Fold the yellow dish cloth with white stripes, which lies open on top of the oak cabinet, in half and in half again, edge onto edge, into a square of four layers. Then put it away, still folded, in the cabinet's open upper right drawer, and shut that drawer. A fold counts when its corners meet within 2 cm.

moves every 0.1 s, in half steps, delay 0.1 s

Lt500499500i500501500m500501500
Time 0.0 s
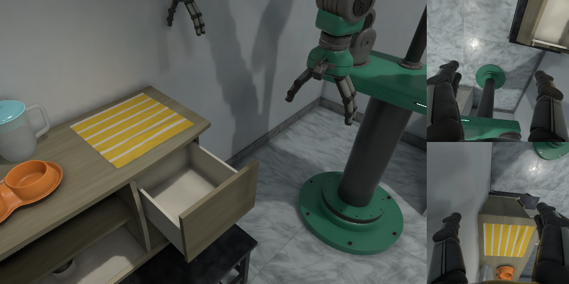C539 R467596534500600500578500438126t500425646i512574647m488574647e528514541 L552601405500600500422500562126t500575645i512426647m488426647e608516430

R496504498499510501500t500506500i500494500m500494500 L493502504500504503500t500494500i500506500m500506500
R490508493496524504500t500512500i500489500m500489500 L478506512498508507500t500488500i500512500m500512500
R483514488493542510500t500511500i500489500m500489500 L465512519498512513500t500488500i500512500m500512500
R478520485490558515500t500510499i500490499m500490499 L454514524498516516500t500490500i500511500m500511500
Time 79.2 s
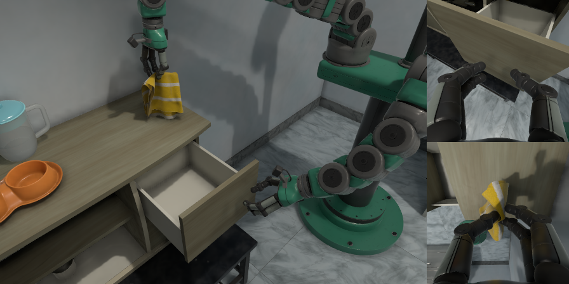C539 R447613474495600496430499571002t500494644i512519646m488507647e509547499 L517668394423557528534500594042t500530646i512471647m488471646e605579393

R482516522
R484514518
R488512511
R494516505
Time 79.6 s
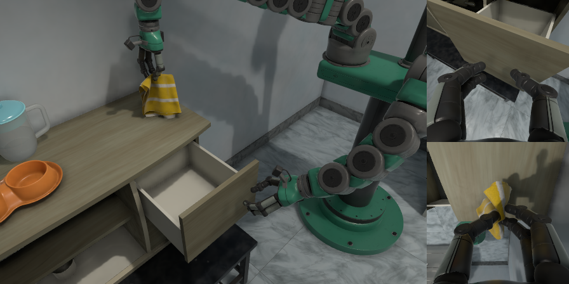C539 R443616478495600496430499571002t500494644i512519646m488507647e506553501 L517668394423557528534500594042t500530646i512471647m488471646e605579393

R500520500
R501520499
R501520501
R497522506
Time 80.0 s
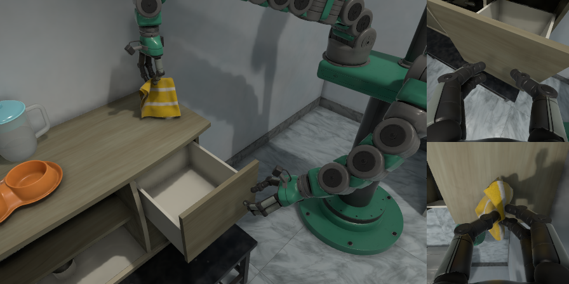C539 R443621479495600496430499571002t500494644i512519646m488507647e506553502 L517668394423557528534500594042t500530646i512471647m488471646e605579393

R491520508
R488518511
R488514511
R493508507
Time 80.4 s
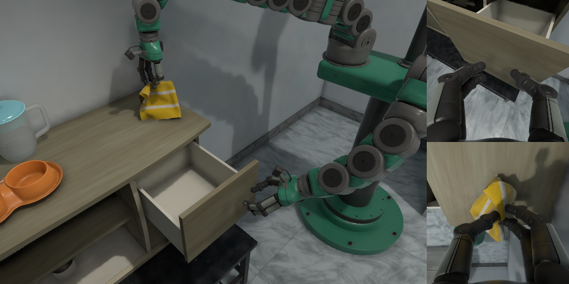C539 R441625481495600496430499571002t500494644i512519646m488507647e505555503 L517668394423557528534500594042t500530646i512471647m488471646e605579393

R497502503
hold
hold
Ri500503500
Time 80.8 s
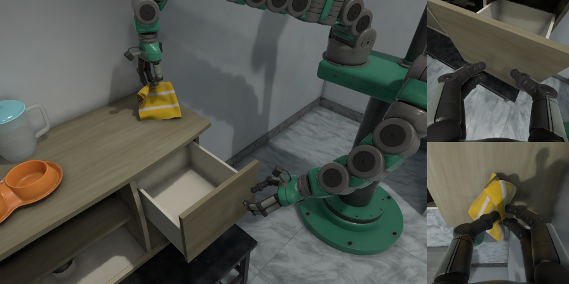C539 R441626481495600496430499571002t500494644i512519646m488507647e504556503 L517668394423557528534500594042t500530646i512471647m488471646e605579393

Ri500506500
Ri500506500
Ri500507500
Ri500507500
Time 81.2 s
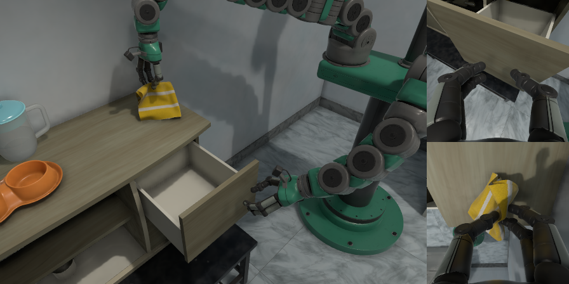C539 R441626481495600496430499571004t500494644i512525646m488507647e504556503 L517668394423557528534500594042t500530646i512471647m488471646e605579393

Ri500507500
hold
hold
hold
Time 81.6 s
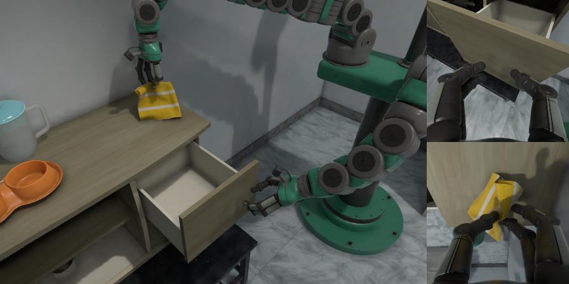C539 R441626481495600496430499571008t500494644i512532646m488507647e504556503 L517668394423557528534500594042t500530646i512471647m488471646e605579393

hold
R500508506
R497516511
R495522518
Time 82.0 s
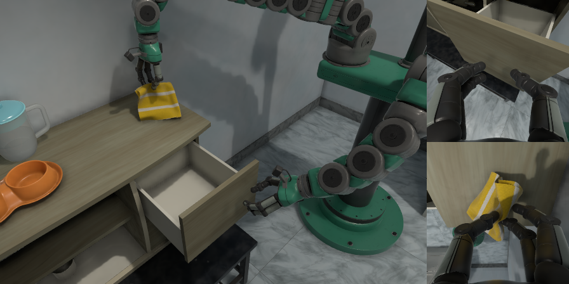C539 R440627482495600496430499571008t500494644i512532646m488507647e504556503 L517668394423557528534500594042t500530646i512471647m488471646e605579393

R494528522
R494534525
R492536527
R494532522
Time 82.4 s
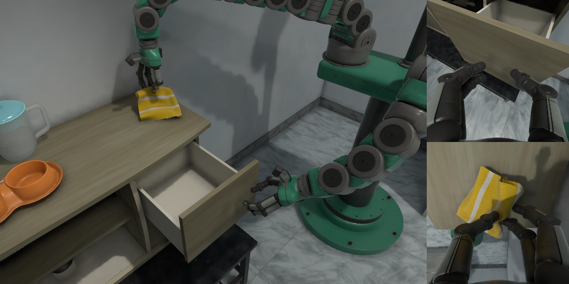C539 R439633487495600496430499571008t500494644i512532646m488507647e503557506 L517668394423557528534500594042t500530646i512471647m488471646e605579393

R495526515
R497516508
hold
hold
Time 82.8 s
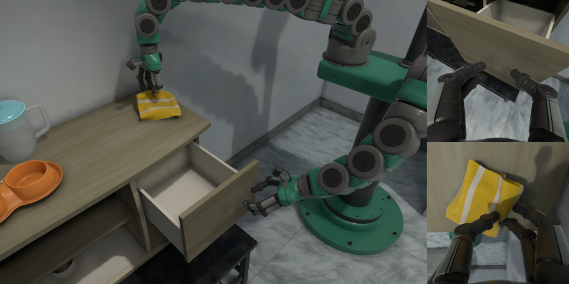C539 R438638490495600496430499571008t500495644i512532646m488507647e502559509 L517668394423557528534500594042t500530646i512471647m488471646e605579393

hold
L503480500
L507456499
L506430500
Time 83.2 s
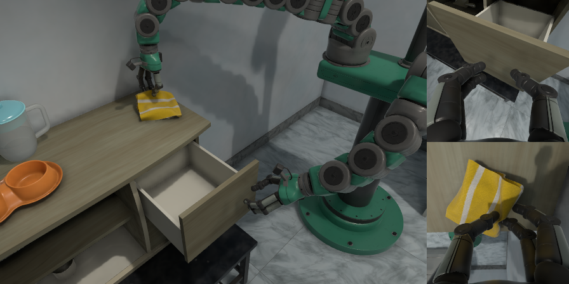C539 R438638490495600496430499571008t500495644i512532646m488507647e502559509 L517665394423557528534500594042t500530646i512471647m488471646e605577393

L503416503501502501500
L494426508505504511500
L485452517511508523500
L477466522515510530500
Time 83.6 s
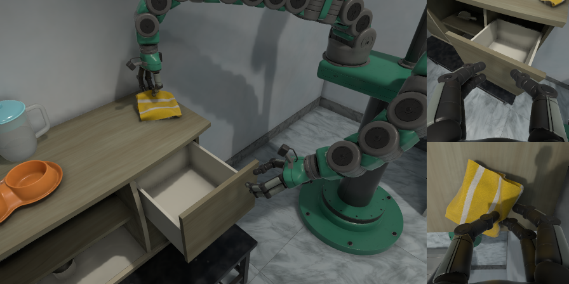C539 R438638490495600496430499571008t500495644i512532646m488507647e502559509 L517650396420552530535500593042t500530646i512471647m488471646e609565395

L470472523516510532500
L464478529516510532500
L458482531513510532500
L444488542511508526500
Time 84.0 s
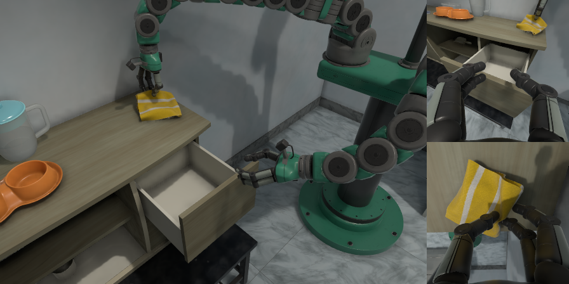C539 R438638490495600496430499571008t500495644i512532646m488507647e502559509 L510643401414530541542498591042t500530646i512471647m488471646e608573391

L431496552509506519500
L421500556507504516500
L418504556507502516500
L418508558507502516500
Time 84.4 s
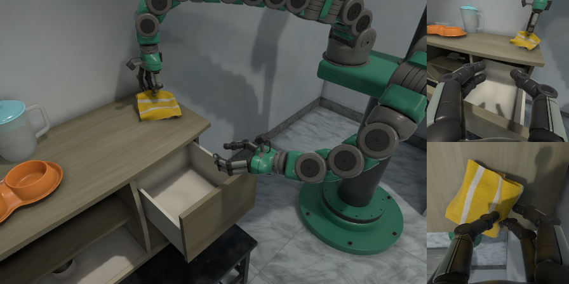C539 R438638490495600496430499571008t500495644i512532646m488507647e502559509 L495642413413516547547499588042t500530646i512471647m488471646e599584396

L418506558507502516500
L420508559507502516500
L426506553507502513500e453574550
L445506538504500510500
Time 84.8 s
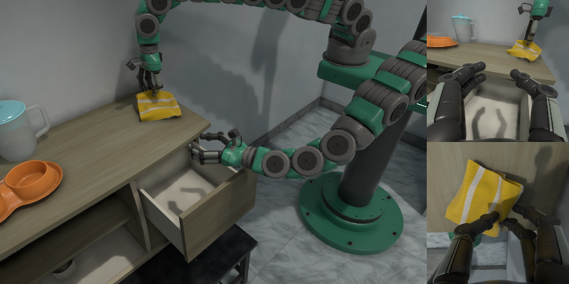C539 R438638490495600496430499571008t500495644i512532646m488507647e502559509 L477642425414505550550500586042t500530646i512471647m488471646e588599405

L465502524503498509500
L484506512
hold
R500500500
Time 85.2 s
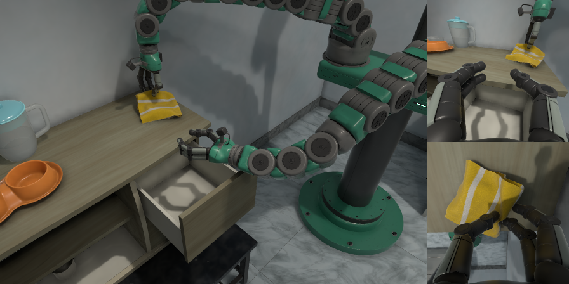C539 R438638490495600496430499571008t500495644i512532646m488508647e502559509 L471643430414501550550500586042t500530646i512471647m488471646e583609411

hold
R500500500
hold
hold
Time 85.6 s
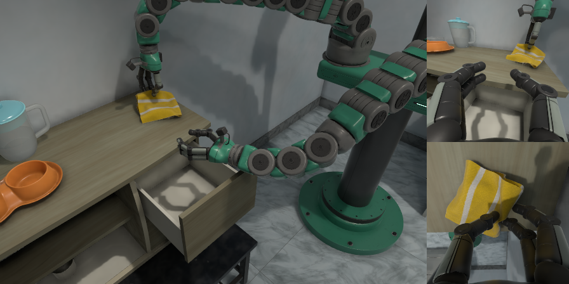C539 R438638490495600496430499571008t500495644i512532646m488508647e502559509 L471643430413501550550500587042t500530646i512471647m488471646e582609411

hold
hold
hold
hold
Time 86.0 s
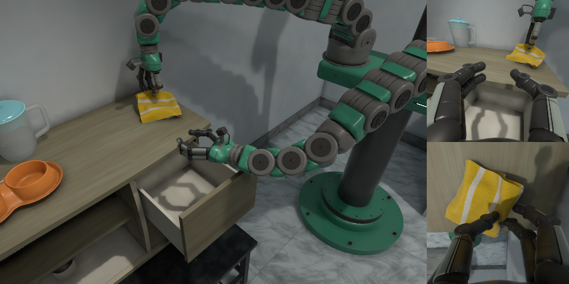C539 R438638490495600496430499571008t500495644i512532646m488508647e502559509 L471643430413500550550500587042t500530646i512471647m488471646e582608411

hold
hold
hold
hold
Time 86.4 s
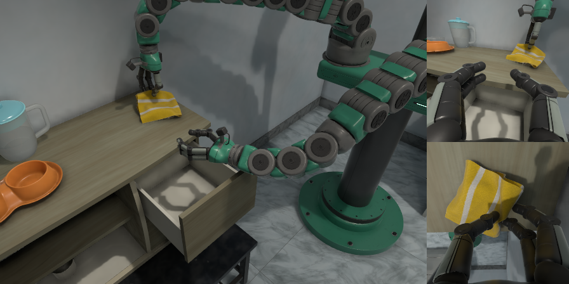C539 R438638490495600496430499571008t500495644i512532646m488508647e502559509 L471643430413500550550500587042t500530646i512471647m488471646e582609411

hold
hold
hold
hold
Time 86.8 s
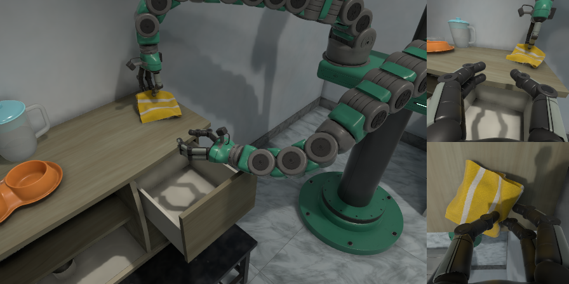C539 R438638490495600496430499571008t500495644i512532646m488508647e502559509 L471643430413500550550500587042t500530646i512471647m488471646e582609411

R497502506
R495504513
R492508518
R492510521
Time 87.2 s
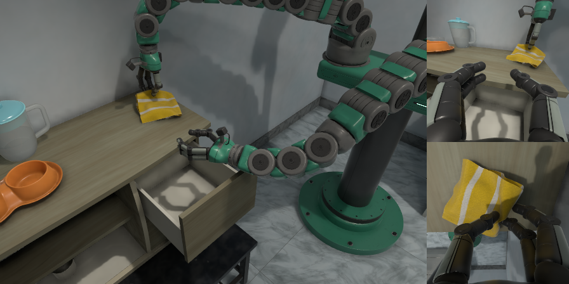C539 R437638492495600496430499571008t500495644i512532646m488508647e502559509 L471643430413500550550500587042t500530646i512471647m488471646e582609411

R491512522
R492510521
R495506513
hold
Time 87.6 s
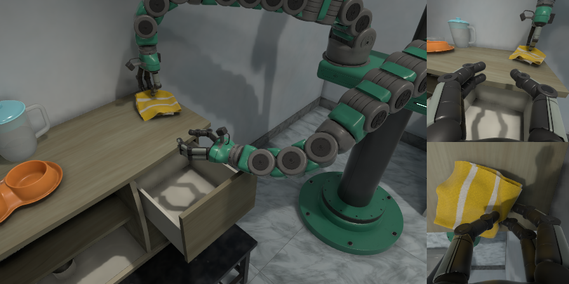C539 R436641496495600496430499571008t500495644i512532646m488508647e500561512 L471643430413500550550500587042t500530646i512471647m488471646e582608411

hold
hold
hold
hold
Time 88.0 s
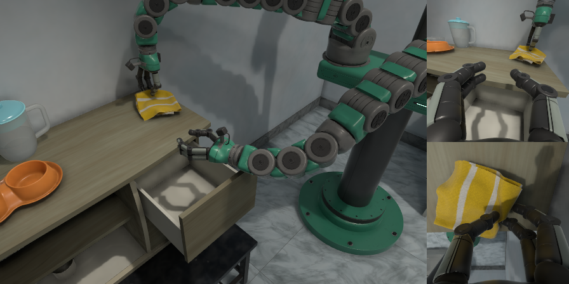C539 R436641496495600496430499571008t500495644i512532646m488508647e500561512 L471643430413500550550500587042t500530646i512471647m488471646e582609411

hold
hold
R503492494500498500500
R507484487500494500500
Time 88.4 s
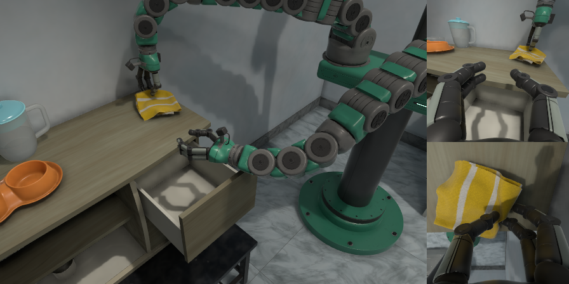C539 R436641496495600496430499571008t500495644i512532646m488508647e500561512 L471643430413500550550500587042t500530646i512471647m488471646e582609411

R514470474500490500500
R519458465499488499500
R524450458499486499500
R525450457501484499500
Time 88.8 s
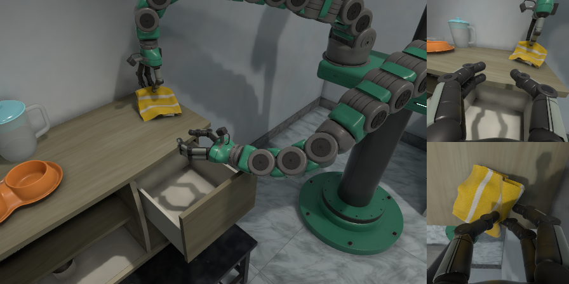C539 R439633490495600495425500566008t500495644i512532646m488508647e502557510 L471643430413500550550500587042t500530646i512471647m488471646e583609411

R525450454501484499500
R524450455500482500500
R524448455500478500500
R525448454500476500500
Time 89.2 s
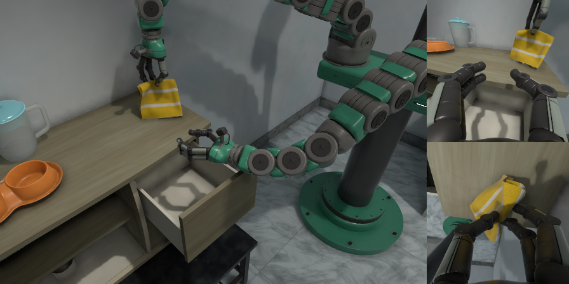C539 R444622480495600495417499555008t500495644i512532646m488508647e507550505 L471643430413500550550500587042t500530646i512471647m488471646e582609411

R525448454500474500500
R524450455499476499500
R521456458497478500500
R521462464500480500500
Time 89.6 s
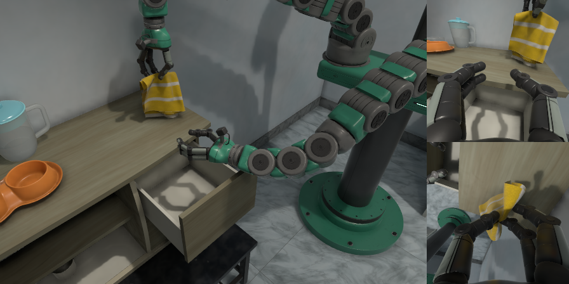C539 R450611470496600494408499539008t500495644i512532646m488508647e510546500 L471643430413500550550500587042t500530646i512471647m488471646e583609411

R514472474500486500500
R508486485500492500500
R503496494500496500500
Re494508505
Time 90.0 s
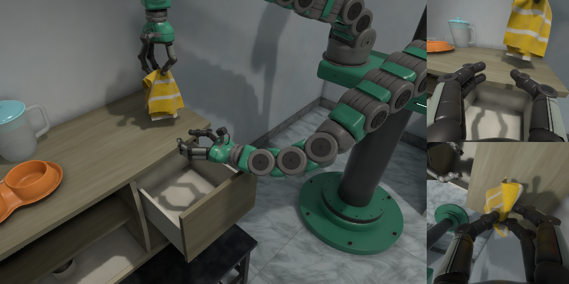C539 R452606465496600493405498530008t500495644i512532646m488508647e511546496 L471643430413500550550500587042t500530646i512471647m488471646e582608411

hold
hold
L500500500
hold
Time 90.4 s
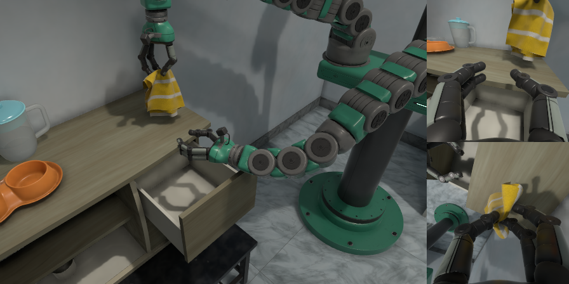C539 R452606465496600493405498530008t500495644i512532646m488508647e510547497 L471643430413500550550500587042t500530646i512471647m488471646e583609411

hold
hold
hold
hold
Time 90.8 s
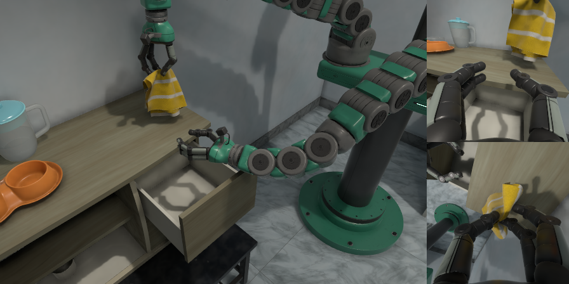C539 R452606465496600493405498530008t500495644i512532646m488508647e510546497 L471643430413500550550500587042t500530646i512471647m488471646e582608411

hold
hold
hold
hold
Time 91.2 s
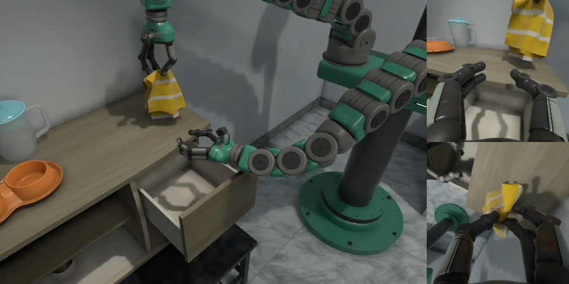C539 R452606465496600493405498530008t500495644i512532646m488508647e510546497 L471643430413500550550500587042t500530646i512471647m488471646e582608411

hold
hold
hold
hold
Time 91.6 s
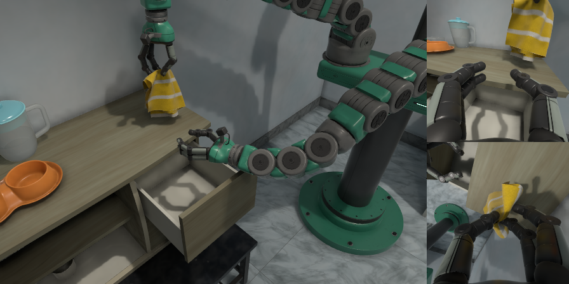C539 R452606465496600493405498530008t500495644i512532646m488508647e510546497 L471643430413500550550500587042t500530646i512471647m488471646e582608411

hold
hold
hold
hold
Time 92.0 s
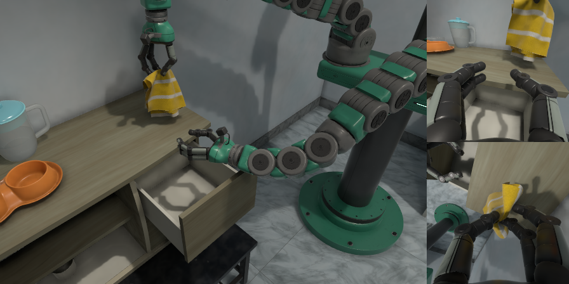C539 R452606465496600493405498530008t500495644i512532646m488508647e510546497 L471643430413500550550500587042t500530646i512471647m488471646e582608411

hold
hold
hold
hold
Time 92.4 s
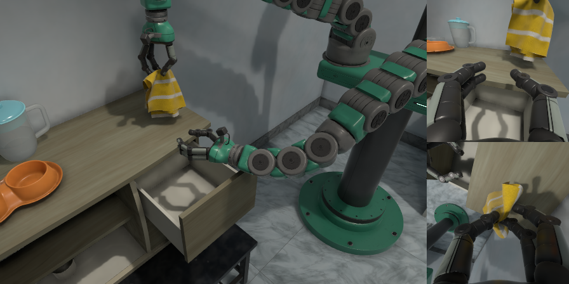C539 R452606465496600493405498530008t500495644i512532646m488508647e510546497 L471643430413500550550500587042t500530646i512471647m488471646e582608411

hold
hold
hold
hold
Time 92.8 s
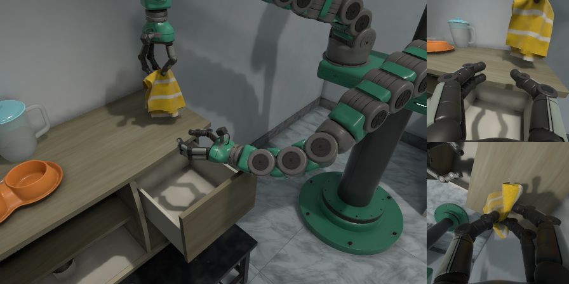C539 R452606465496600493405498530008t500495644i512532646m488508647e510546497 L471643430413500550550500587042t500530646i512471647m488471646e582608411

hold
R500500500500504500500 L506492503501496499500
R500500497499510499500 L513482507500494497500
R499500493497520500500 L517478512497492494500
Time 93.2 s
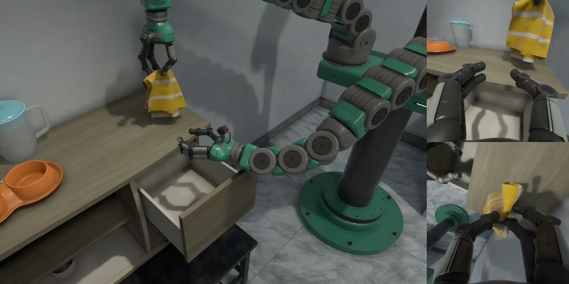C539 R452606465496600493405499532008t500495644i512532646m488508647e510546497 L472641430412500548548500588042t500530646i512471647m488471646e583607412

R499500493499526501500 L519472512497490494500
R499498490499530501500 L524468516499488493500
R499498490497532500500 L526462516499486490500
R499500490497534500500 L525458523496484490500
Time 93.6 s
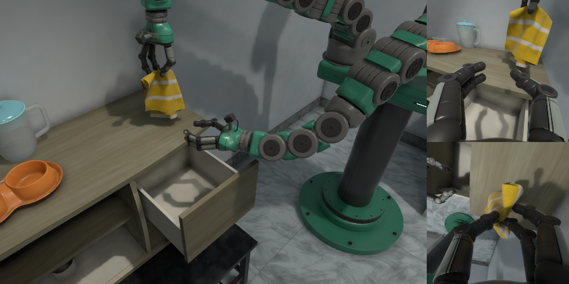C539 R452606463495600492413499550008t500495644i512532646m488508647e511545496 L476635432408504540540499592042t500530646i512471647m488471646e585592416

R500500492499534501500 L523456525496484490500
R500500489499532501500 L520460527498484489500
R500498489497532500500 L518458530499486490500
R497500491497532500500 L512458533497486491500
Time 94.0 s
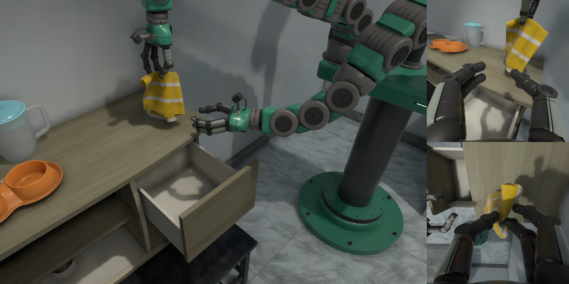C539 R452606461493599492429500570008t500495644i512532646m488508648e513545493 L482627437405511528528498596042t500530646i512471647m488471646e589574424

R497500491499532501500 L507462534497484491500
R499500490499532501500e504498493 L503462538497486491500
R500500489497534500500e501496499 L499462540497486491500
R497500491497534500500e501498499 L497468541499486490500
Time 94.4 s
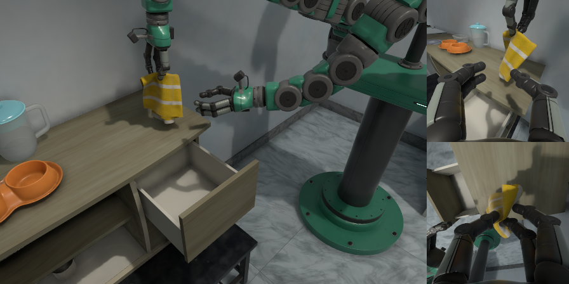C539 R451606460491599493448502585008t500495644i512532646m488508648e514545491 L483618444403517517517499599042t500530646i512471647m488471646e593561435

R497500491499532501500 L493464542499486493500
R499500490499532501500 L493468539497486491500
R499500490497532500500 L493470537497486491500
R499500490497530500500 L495474532499488493500
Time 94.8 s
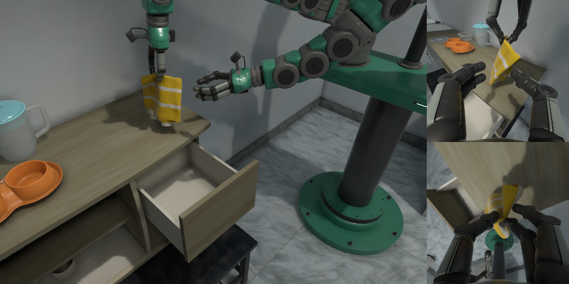C539 R451606457489599493470503595008t500495644i512532646m488508648e514546489 L482611453403523507507499600042t500530646i512471647m488471646e594552446

R499502493499526501500e502502496 L495478527499492496500
R502500493499518501500e500496503 L497482520500494497500
R499500499499510501500e497498506 L497488514500494497500
L498494510
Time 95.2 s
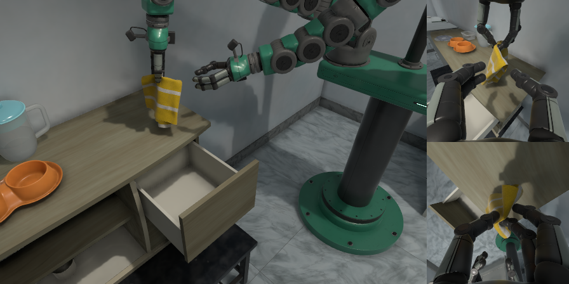C539 R451606456488599494487504599008t500495644i512532646m488508648e514547488 L481607458403526501501499600042t500530646i512471647m488471646e595546455

R500500500
R500498500500500500500
R500500500
hold
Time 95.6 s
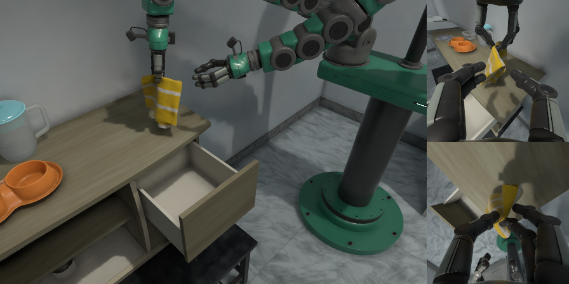C539 R451606456488599494488504599008t500495644i512532646m488508648e514546488 L481607459403526500500500600042t500530646i512471647m488471646e595545457

hold
hold
hold
hold
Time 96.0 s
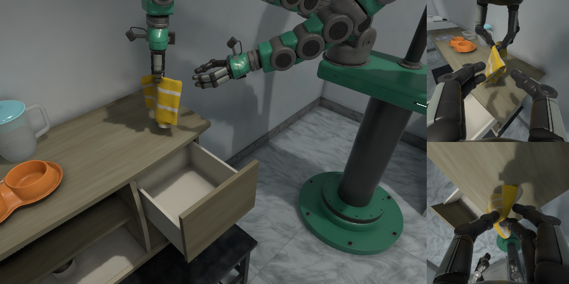C539 R451606456488599494488504599008t500495644i512532646m488508648e514547488 L481607459403526500500500600042t500530646i512471647m488471646e595545457

hold
hold
hold
hold
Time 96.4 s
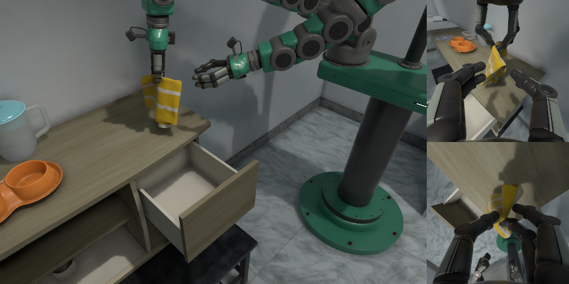C539 R451606456488599494488505599008t500495644i512532646m488508648e514547488 L481607459403526500500500600042t500530646i512471647m488471646e595545457

hold
hold
hold
hold
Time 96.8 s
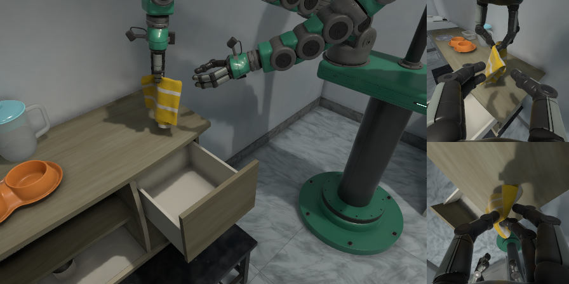C539 R451606456488599494488505599008t500495644i512532646m488508648e514547488 L481607459403526500500500600042t500530646i512471647m488471646e595545457

hold
hold
hold
hold
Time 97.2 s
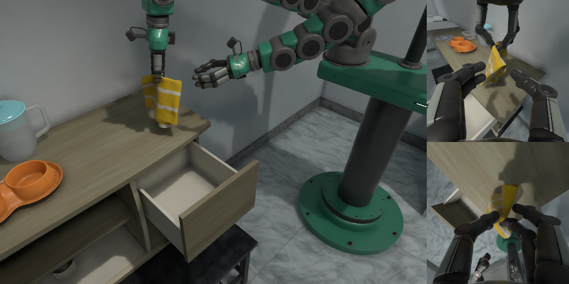C539 R451606456488599494488505599008t500495644i512532646m488508648e514547488 L481607459403526500500500600042t500530646i512471647m488471646e595545457

L491508503500496506500t500503500i500497500m500497500
L483516505498494513500t500506500i500494500m500494500
L476524509498490518500
L470526509498488524500
